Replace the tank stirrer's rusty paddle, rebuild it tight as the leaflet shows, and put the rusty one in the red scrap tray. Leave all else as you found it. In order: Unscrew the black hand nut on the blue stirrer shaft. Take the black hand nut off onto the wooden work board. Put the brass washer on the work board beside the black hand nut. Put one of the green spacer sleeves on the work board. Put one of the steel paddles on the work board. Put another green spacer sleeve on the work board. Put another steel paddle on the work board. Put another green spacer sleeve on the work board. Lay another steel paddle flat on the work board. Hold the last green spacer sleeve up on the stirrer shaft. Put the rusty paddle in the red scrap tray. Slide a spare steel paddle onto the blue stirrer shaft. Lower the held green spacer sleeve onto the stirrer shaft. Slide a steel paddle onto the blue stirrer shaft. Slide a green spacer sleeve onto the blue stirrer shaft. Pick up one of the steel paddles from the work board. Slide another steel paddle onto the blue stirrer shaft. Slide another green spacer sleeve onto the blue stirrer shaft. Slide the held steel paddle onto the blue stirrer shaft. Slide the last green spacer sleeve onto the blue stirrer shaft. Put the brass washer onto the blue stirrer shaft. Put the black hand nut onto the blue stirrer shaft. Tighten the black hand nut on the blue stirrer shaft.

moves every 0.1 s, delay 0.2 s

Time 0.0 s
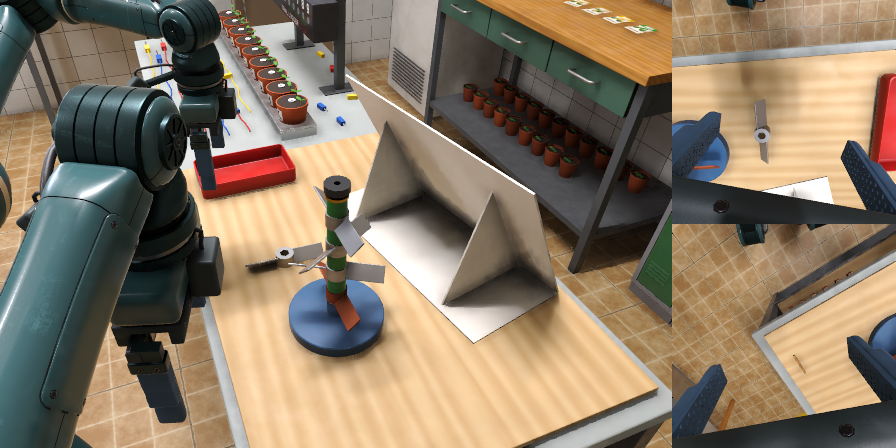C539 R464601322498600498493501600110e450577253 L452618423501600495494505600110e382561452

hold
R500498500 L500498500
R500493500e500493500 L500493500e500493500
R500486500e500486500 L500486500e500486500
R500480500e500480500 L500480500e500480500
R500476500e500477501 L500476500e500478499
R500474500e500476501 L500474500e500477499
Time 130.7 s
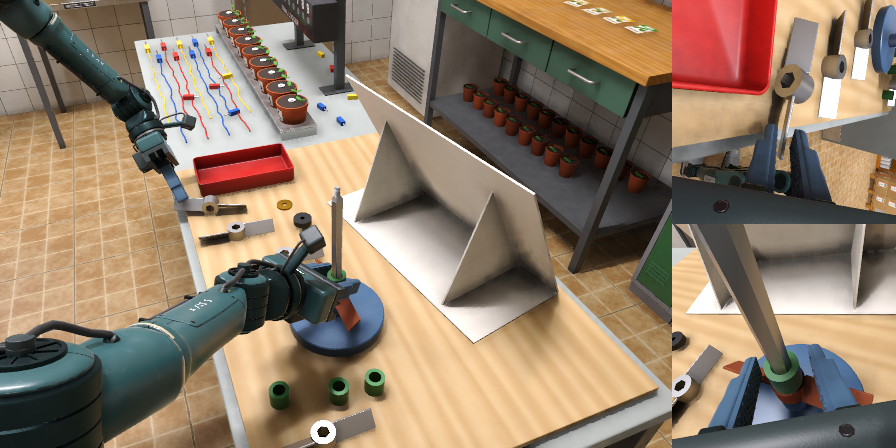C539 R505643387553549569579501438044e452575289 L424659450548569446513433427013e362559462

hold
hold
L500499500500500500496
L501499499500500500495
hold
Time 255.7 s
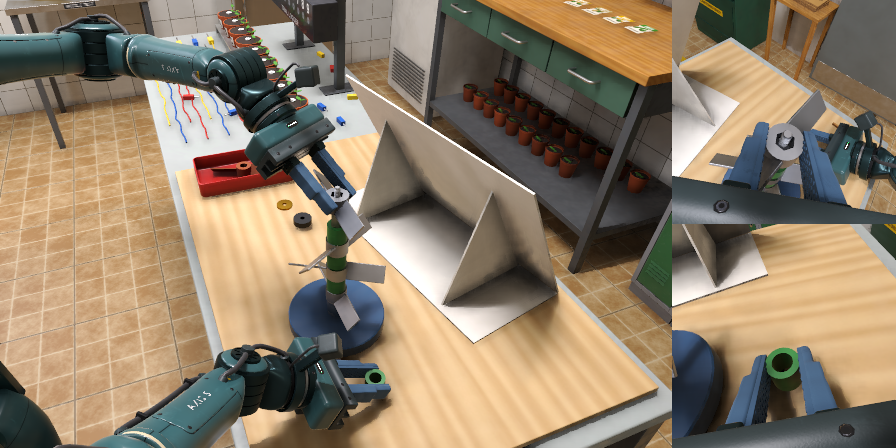C539 R517660352579549537542501409025e450589277 L501608382566557452439504421029e403582453

L500507500
L500510500
L500511500
L500509500
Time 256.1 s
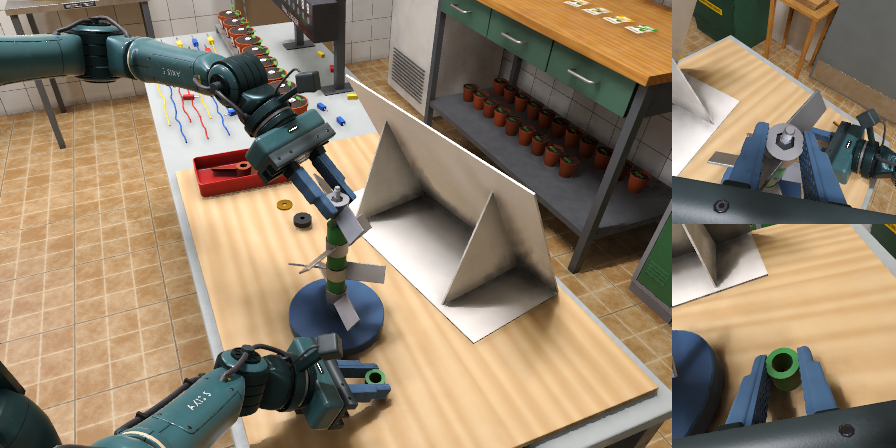C539 R517660352579549537542501409025e450589277 L501611382566558452439504421029e403583452

L499507500
L500504500
L500502500
hold
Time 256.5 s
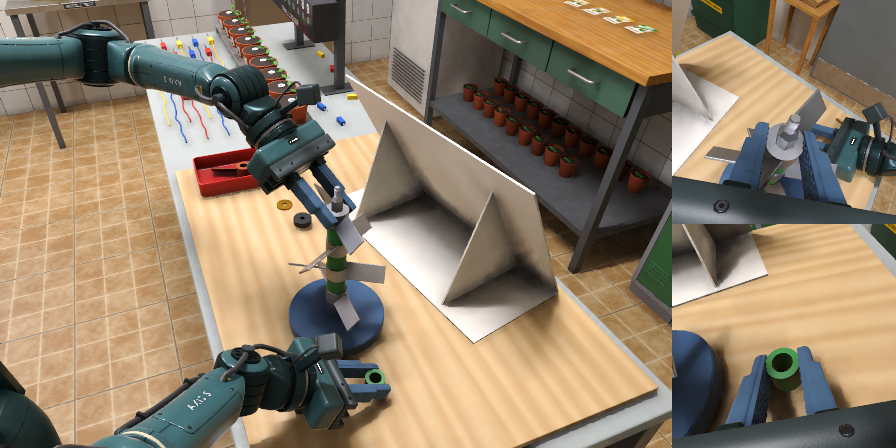C539 R517660352579549537542501409025e450589277 L501615382566557452439504421029e402584452

hold
L500500500500500500514
hold
hold
hold
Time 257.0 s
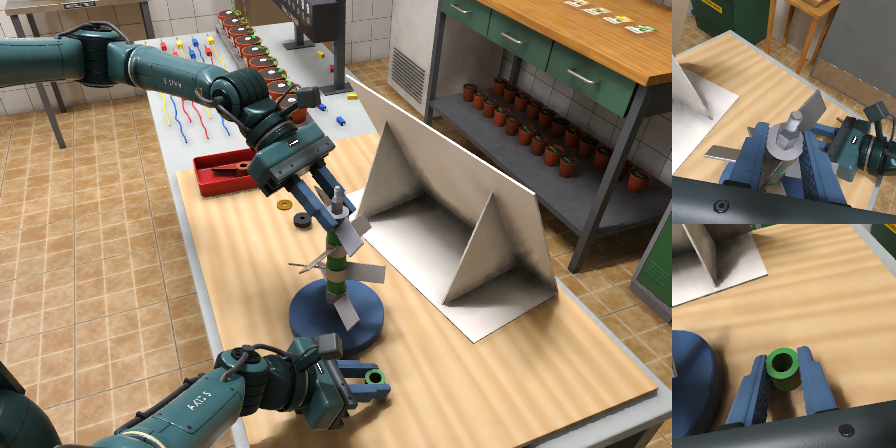C539 R517660352579549537542501409025e450589277 L501615382566557452439504421035e402584452

hold
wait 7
L495495504
L489490510
L482483516500499500500
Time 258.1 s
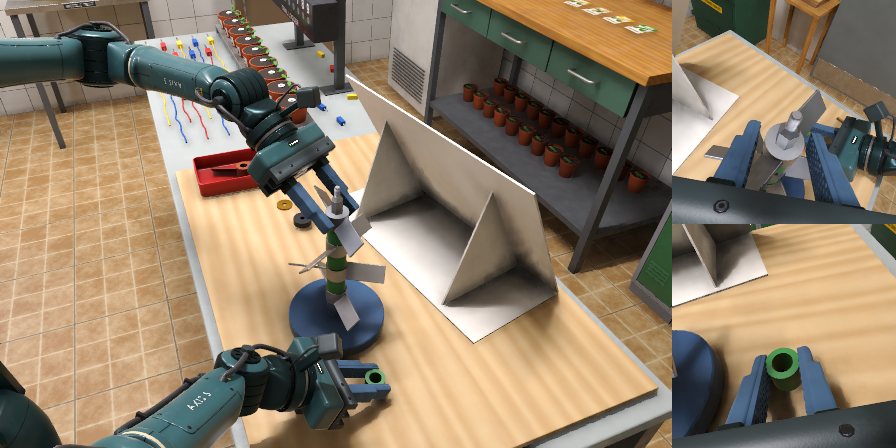C539 R517660352579549537542501409025e450589277 L500615382566557452439504421043e402584453

L477479521500498501500
L480484523501494504500
L486493522502489507500
L491498521503486508500
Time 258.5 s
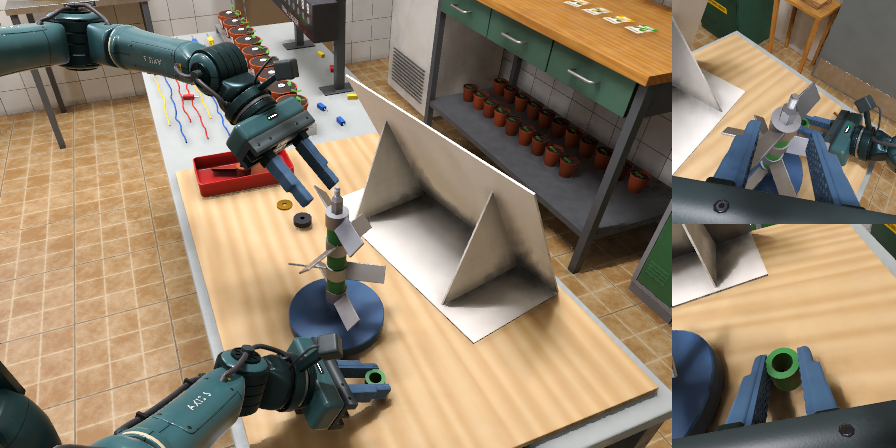C539 R517660352579549537542501409025e450589277 L492607390567559455442503418043e392577458

L493500520503485508500
L494501520503485509500
L494501519503485509500
L494501519503485509500
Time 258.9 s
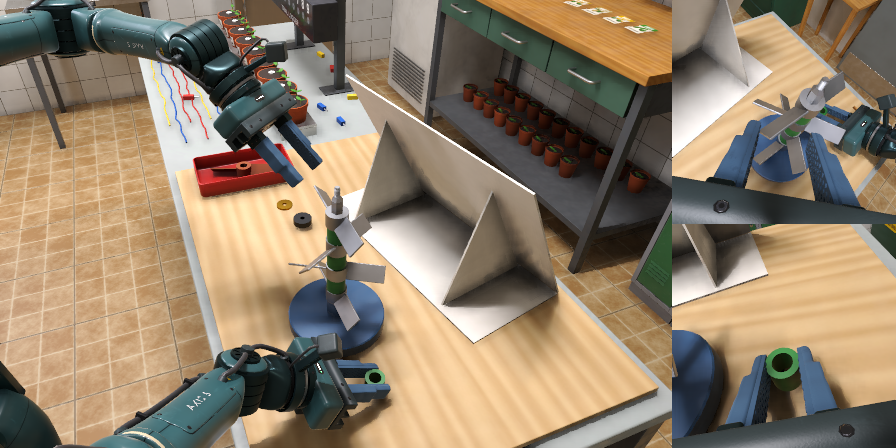C539 R517660352579549537542501409025e450589277 L488607399567569472460501408043e390574459

L494502519503485509500
L494502519503485509500
L494503518503485509504
L494502517503485509500
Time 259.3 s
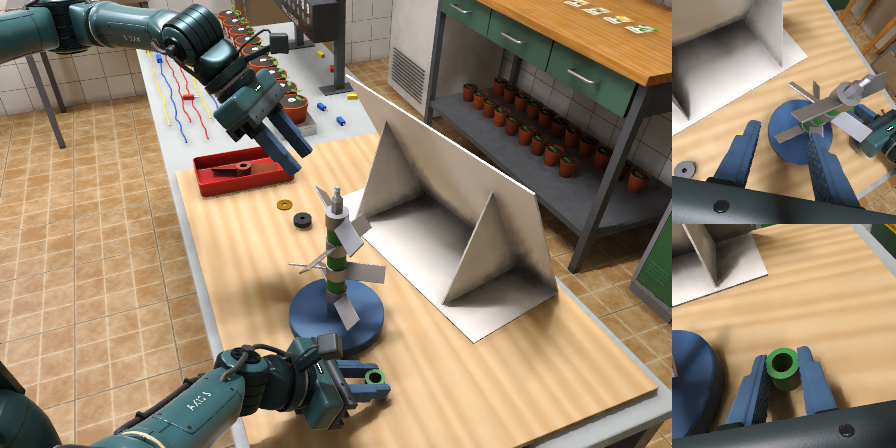C539 R517660352579549537542501409025e450589277 L486608407562578489482501402043e390573459

L494502517503484509500
L494503517502484508497
L494506516500484507500
L494510516498484506500
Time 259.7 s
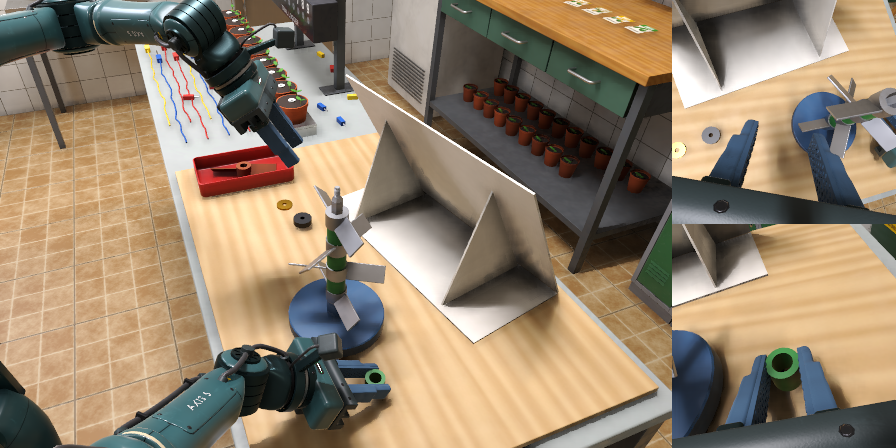C539 R517660352579549537542501409025e450589277 L483609414552585505504503400046e393573458

L495513516497484505500
L496515516496484504500e499499500
L497515515495483504500
L498515514495483504500
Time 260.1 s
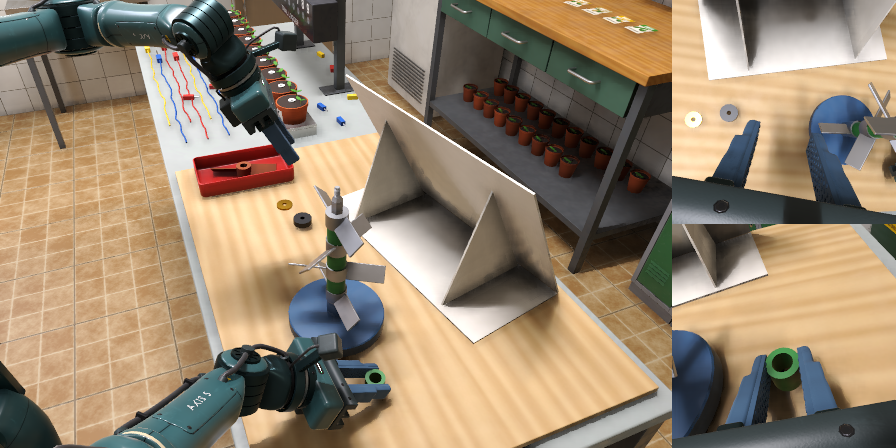C539 R518660352579549537542501409025e450589277 L481614421543589512527500404044e393573458

L498515513495484504505
L497515513496484504500
L495514514496484504500
L496513514495483504497
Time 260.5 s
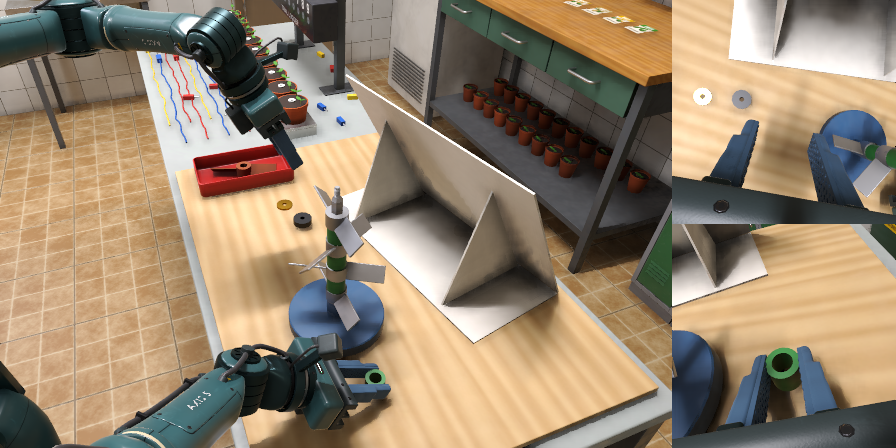C539 R518660352579549537542501409025e450589277 L480620427535592515549496413049e394574458

L497513515495483503500
L498514514496483503500
L498515515496484504500
L498515514495484504500
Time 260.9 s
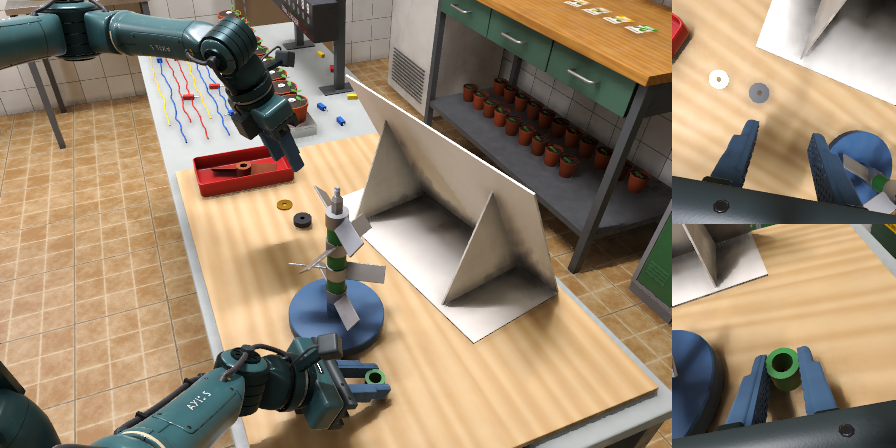C539 R517660352579549537542501409025e450589277 L479626433526595517569493428046e394576458

L497515514495483504500
L496514514495483504500
L496513513496484504504
L496513512496484504500
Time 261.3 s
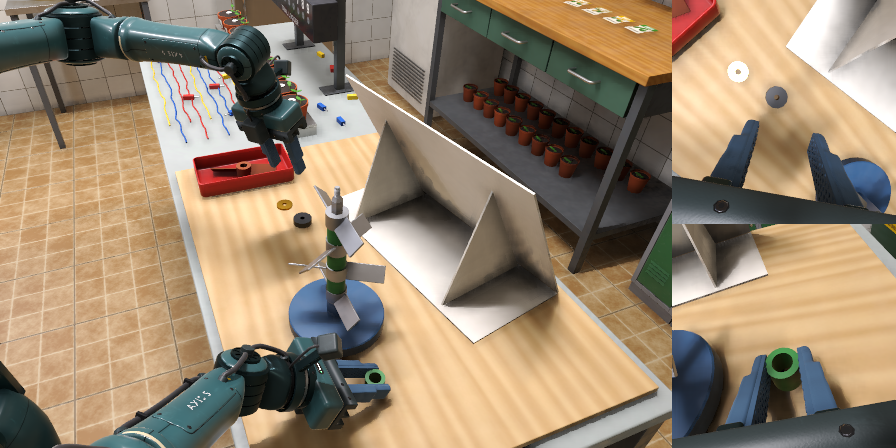C539 R517660352579549537542501409025e450589277 L478632439516598515585494448046e395577457

L497514512495484504500
L497514512495483503500
L496513512496483503500
L496514512496484504500
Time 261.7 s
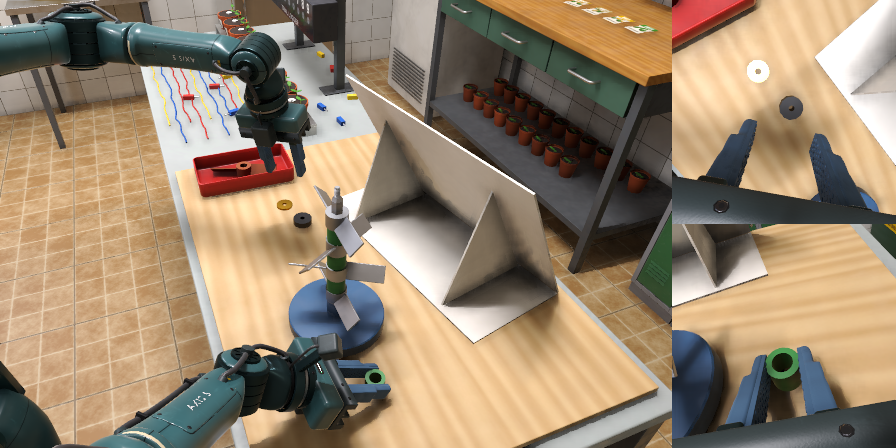C539 R517660352579549537542501409025e450589277 L477637444508599511595496470050e395579456

L495514512495484504503
L495515512495483504500
L496515513496483504495
L497518513496484503500
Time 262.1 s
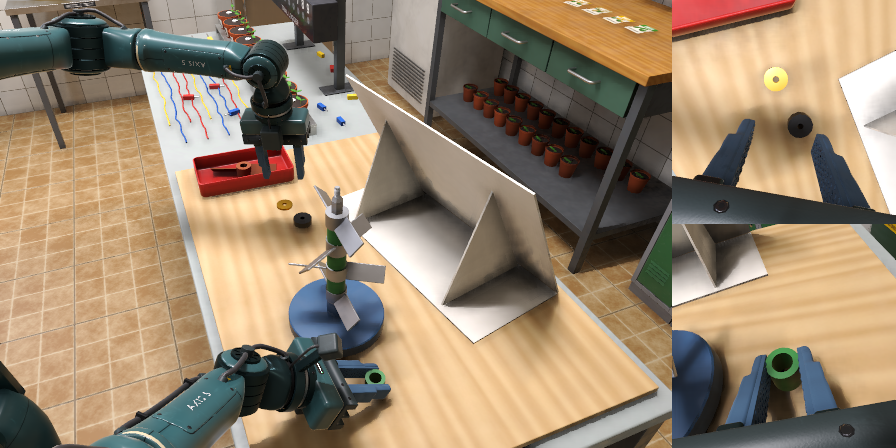C539 R517660352579549537542501409025e450589277 L475643449500600505600500494053e396581456

L497522514496486503500
L497528513497491502500
L498531510499496501500
L499526508
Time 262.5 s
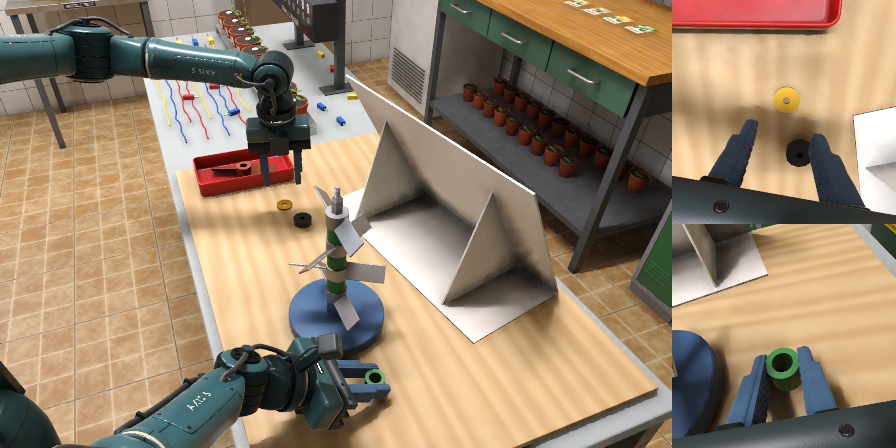C539 R517660352579549537542501409025e450589277 L474653455495600499599505513048e398584454

L500518507
L500509504
hold
hold
